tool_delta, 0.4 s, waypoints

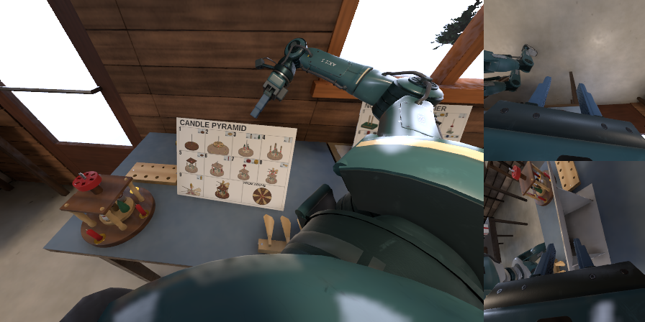R 45 255 499, -57 75 -34, 15 50 85, 36. L -550 263 -158, 1 100 0, -92 0 39, 51. Base. Head -40 43. Camera 548, 0 69 73, 100 0 0

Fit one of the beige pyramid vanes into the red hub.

R499498552500500500500 L500500500 B500500500 E500500
